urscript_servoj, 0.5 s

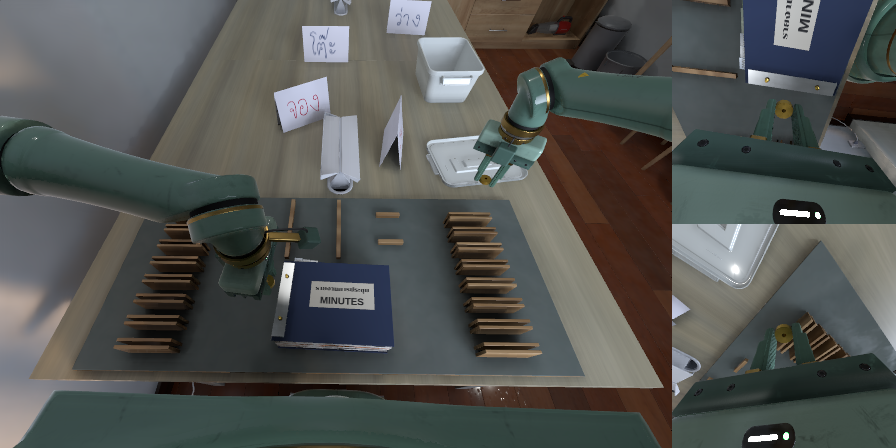R joints 98 37 -115 63 -101 81 -148, 593 -326 879, 0 0 -100, -53 -85 0, 23. L joints 94 37 -108 133 -136 93 155, 324 127 895, 2 0 -100, -99 10 -2, 24. Torso joints 319. Base. Head 2 56. Camera 144 2 1343, 56 2 -83, 3 -100 0
servoj([1.7121, 0.6461, -2.0020, 1.0984, -1.7628, 1.4150, -2.5768]) # right
rq_move(201) # right
servoj([1.6370, 0.6509, -1.8774, 2.3297, -2.3657, 1.6257, 2.7079]) # left
rq_move(201) # left
set_torso([0.319])
set_base([0.000, 0.000, 0.0000])
set_head([0.0323, 0.9798])

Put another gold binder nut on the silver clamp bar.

servoj([1.7134, 0.6472, -2.0020, 1.1000, -1.7631, 1.4152, -2.5763]) # right
rq_move(255) # right
servoj([1.5967, 0.5609, -1.8691, 2.4477, -2.4366, 1.6956, 2.9599]) # left
rq_move(255) # left
set_base([0.000, 0.000, 0.0001])
